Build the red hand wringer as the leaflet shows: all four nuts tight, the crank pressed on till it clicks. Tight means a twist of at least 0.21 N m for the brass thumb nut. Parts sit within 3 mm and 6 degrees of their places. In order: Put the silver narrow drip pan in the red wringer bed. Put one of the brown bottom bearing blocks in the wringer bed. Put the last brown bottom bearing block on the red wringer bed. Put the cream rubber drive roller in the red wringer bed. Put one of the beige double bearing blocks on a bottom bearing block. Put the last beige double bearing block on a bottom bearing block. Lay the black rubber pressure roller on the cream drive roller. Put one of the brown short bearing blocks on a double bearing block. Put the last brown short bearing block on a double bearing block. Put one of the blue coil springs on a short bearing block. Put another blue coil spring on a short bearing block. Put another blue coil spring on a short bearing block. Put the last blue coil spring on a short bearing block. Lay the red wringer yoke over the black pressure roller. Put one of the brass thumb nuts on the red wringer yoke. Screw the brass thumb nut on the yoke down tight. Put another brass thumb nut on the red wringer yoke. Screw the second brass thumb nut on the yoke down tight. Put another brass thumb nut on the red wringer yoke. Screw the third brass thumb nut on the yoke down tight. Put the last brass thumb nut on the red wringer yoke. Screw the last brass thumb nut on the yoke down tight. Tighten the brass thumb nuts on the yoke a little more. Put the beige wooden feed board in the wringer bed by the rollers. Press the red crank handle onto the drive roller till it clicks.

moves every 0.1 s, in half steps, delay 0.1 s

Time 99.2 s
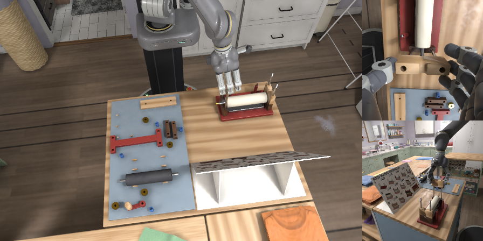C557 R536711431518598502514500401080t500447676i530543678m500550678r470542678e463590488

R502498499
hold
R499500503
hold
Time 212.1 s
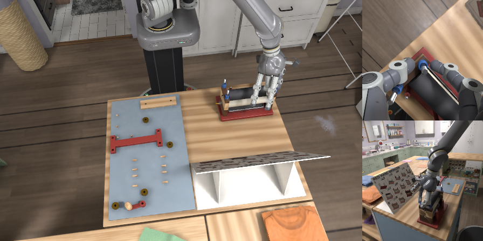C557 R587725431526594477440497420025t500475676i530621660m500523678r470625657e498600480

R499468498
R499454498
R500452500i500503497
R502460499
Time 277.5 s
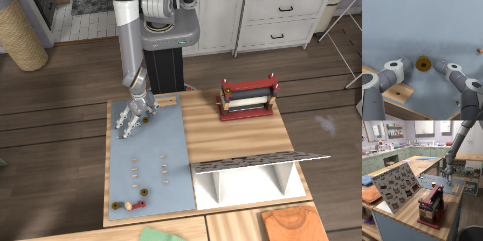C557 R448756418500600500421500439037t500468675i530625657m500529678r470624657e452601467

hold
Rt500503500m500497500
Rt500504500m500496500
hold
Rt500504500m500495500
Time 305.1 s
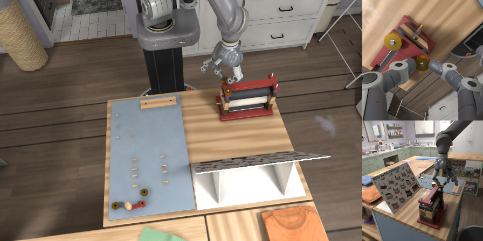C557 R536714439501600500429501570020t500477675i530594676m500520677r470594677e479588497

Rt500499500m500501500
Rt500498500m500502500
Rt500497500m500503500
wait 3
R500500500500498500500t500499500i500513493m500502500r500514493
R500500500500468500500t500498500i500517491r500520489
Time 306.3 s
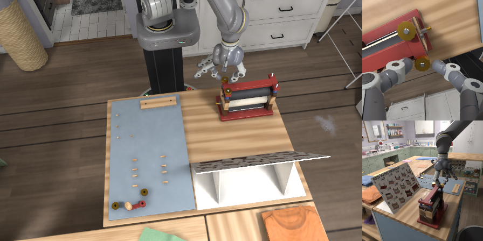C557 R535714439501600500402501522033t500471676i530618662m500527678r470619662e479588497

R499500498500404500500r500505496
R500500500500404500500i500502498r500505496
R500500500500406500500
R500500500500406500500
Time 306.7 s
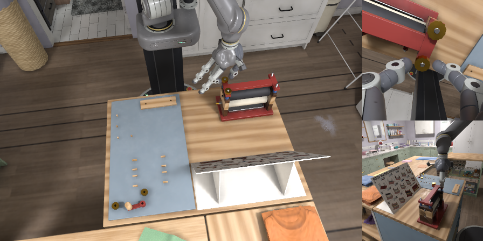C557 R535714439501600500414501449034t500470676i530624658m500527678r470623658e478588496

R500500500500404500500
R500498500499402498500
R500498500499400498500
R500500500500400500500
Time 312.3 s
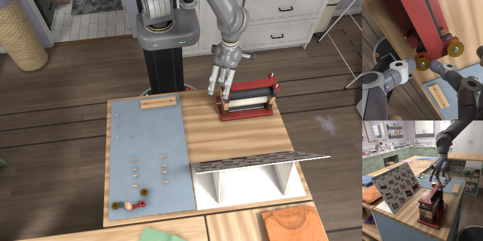C557 R535714438501600500454501411021t500477676i530595676m500521677r470595676e477588495

R500502500500596500500
R500502500502594499500
R500502500502596499500
R500502500501596502500
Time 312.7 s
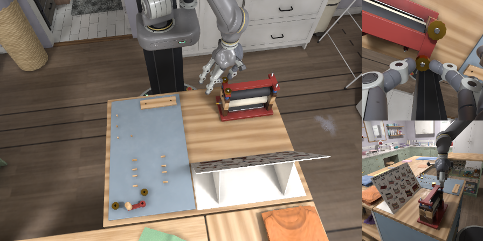C557 R535714439502600500406502467021t500477676i530595676m500521677r470595676e478588496

R500500500501594502500
R500502500500594500500
R498502501500596500500
R498500501500594500500
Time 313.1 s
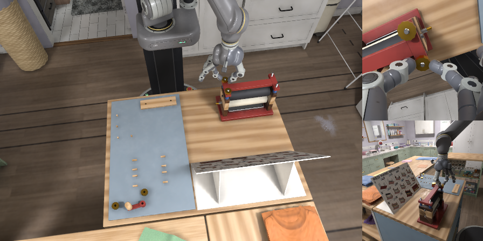C557 R535714439501600500408501539021t500477676i530595676m500521677r470595676e479588497

R500502500501562502500
R500502500500522500500
hold
R498500501
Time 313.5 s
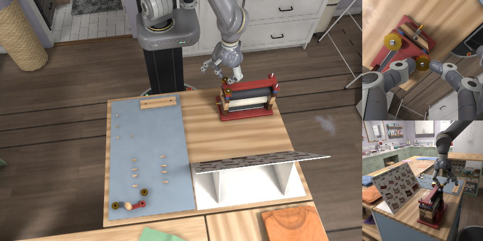C557 R536714439501600500429501571021t500477675i530595676m500521677r470595676e480588498

R501500502t500510497m500485495
Rt500504499m500494498
Rt500499500m500501500
Rt500498500m500502500
R500502500t500497500m500503500
Rt500497500m500503500
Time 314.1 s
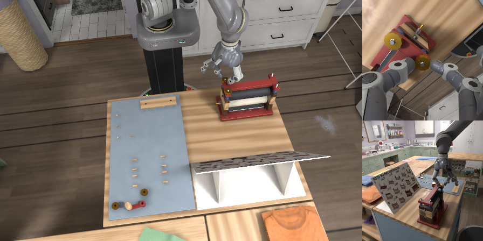C557 R536714439501600500429501570025t500474676i530595676m500523678r470595676e480588498

Rt500497500
Ri500507497m500502500r500507497
R500498500500498500500i500518490m500502500r500518490
R500500500500468500500t500499500i500520488r500520488
R499500498500428500500t500499500i500517488r500518488e492502491
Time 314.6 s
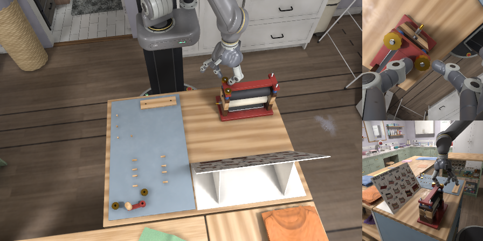C557 R536714439501600500428501569032t500471676i530603673m500526678r470602673e480588498

R497500499500408500500i500513490r500513491
R497500499500404500500i500509493r500509493
R500500500500404500500
R500500500499406498500i500503498
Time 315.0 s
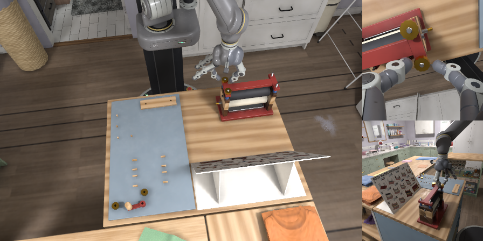C557 R535714439501600500401501512033t500471676i530622659m500527678r470622659e479588496

R500500500499404498500r500501499
R499500498498404501500r500501499
R502500499500402500500
R502500499500400500500
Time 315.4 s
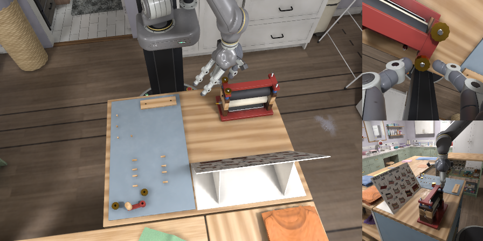C557 R535714439501600500419501442033t500471676i530625657m500527678r470624657e478588495

R500498500500400500500
R501498502500402500500
R500500500500402500500
R500500500500400500500
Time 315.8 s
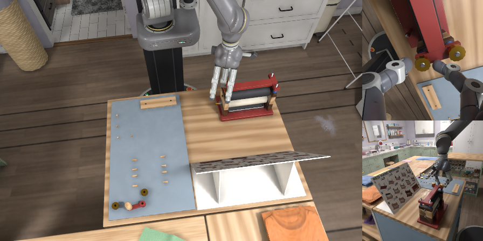C557 R535714438501600501483501401033t500471676i530625657m500527678r470625657e477588494

R500500500499400498500
R500500500499400498500e487502490
R500500500500402500500
R500500500500402500500
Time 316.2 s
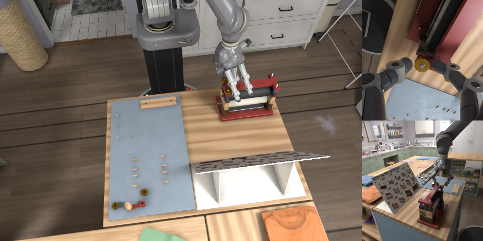C557 R536714438501600501558500418033t500471676i530625657m500527678r470625657e475589493

R501500502500400500500
R499500503498400501500
R498500501500402500500
R500500500500402500500
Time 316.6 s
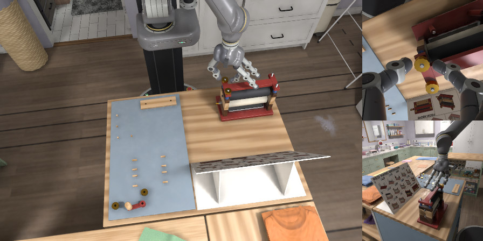C557 R536714438500600500598500482033t500471676i530625657m500527678r470625657e473589491

R499500498500402500500
R500500500500400500500
R500500500500400500500e482504484
R498500501500400500500
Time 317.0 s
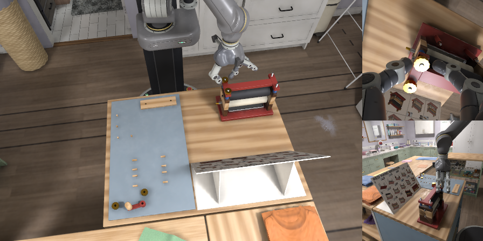C557 R537714439500600500577500564033t500471676i530625657m500527678r470625657e469590487

R498500501500402500500
R501500502499400498500
R500500500499396498500
R499500498498396501500
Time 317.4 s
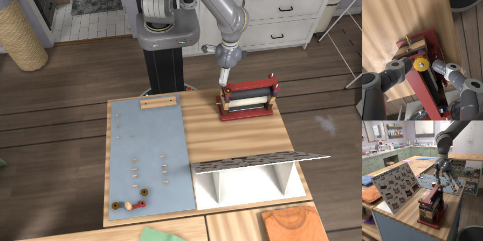C557 R536714440500600500519500598033t500471676i530625657m500527678r470625657e466591485

R499502498498402501500e475512467
R500500500500438500500
R500500500500480500500
R500500500500498500500
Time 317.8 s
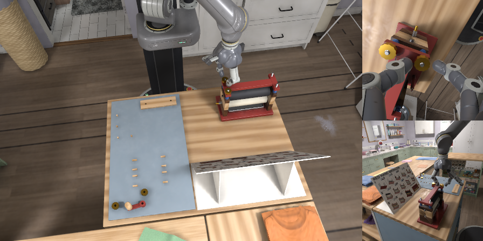C557 R536714439501600500453501588033t500471676i530625657m500527678r470625657e461593479

hold
hold
Rt500504500m500497500
Rt500505500m500496500
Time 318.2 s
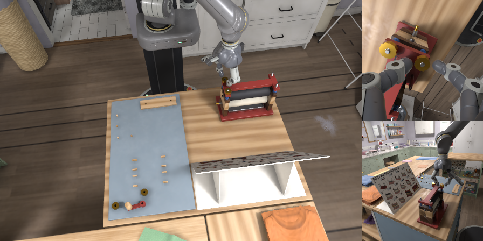C557 R536714439501600500452501588033t500471676i530625657m500527678r470625657e461593479

Rt500505500m500496500
R500500500t500504500m500496500
Rt500505498i500499501m500494498r500499501
Rt500513495i500496503m500482493r500493506
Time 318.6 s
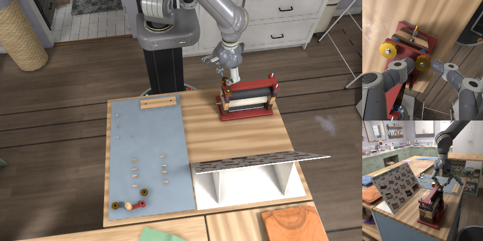C557 R536714439501600500452501588025t500475676i530625657m500523678r470625657e461593479

R498500501500504500500t500520492i500492507m500471487
R498500501500540500500i500493506m500473488r500492506
R500498500500582500500t500520492i500492506m500473488r500492506
R500498500500602500500t500519493i500492506m500474489r500492506
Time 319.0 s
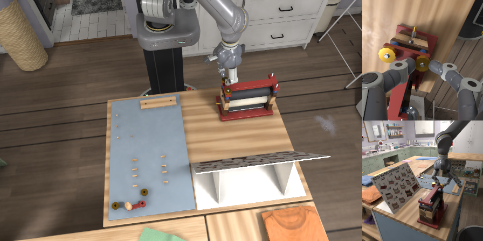C557 R536714439501600499472501596021t500476675i530618663m500520677r470616664e462593480

R500498500502606499500t500518493i500492505m500475490r500492505
R498498501502604499500t500517494i500492505m500476490r500492505
R498500501501602502500i500492505r500492505
R500500500501600502500t500516494i500492505m500477491r500492505
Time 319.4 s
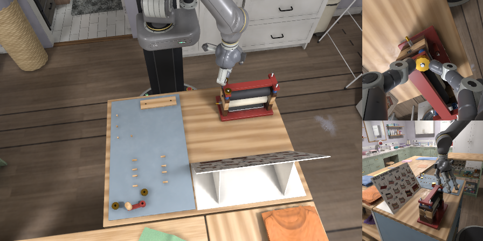C557 R536714439500600500551500586021t500477675i530607670m500521677r470607670e467590485

R501498502500598500500t500515494m500478491r500492504
R501498502500598500500t500515495
R501498502502600499500m500479492r500496502
R501498502502600499500r500496501
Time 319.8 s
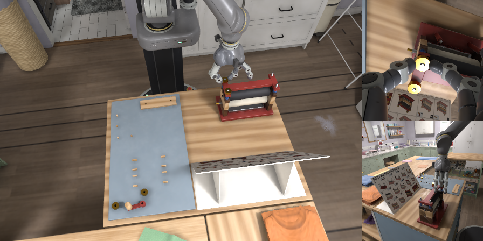C557 R536714438500600500597500526021t500476675i530601674m500521677r470598675e471589489

R501498502500600500500r500497501
R501498502500598500500t500514495m500480492
R503498501500598500500m500481492
R502500499500600500500t500513495m500482493
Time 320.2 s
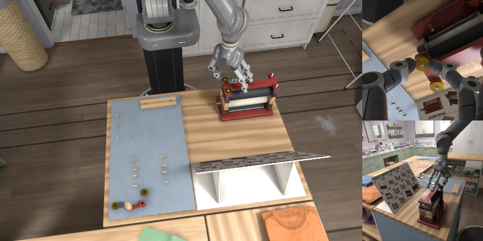C557 R536714438500600501587500451021t500477675i530600674m500521677r470595676e473589491

R502500499500600500500
R502498499500600500500
R502498499500600500500
R502500499500598500500
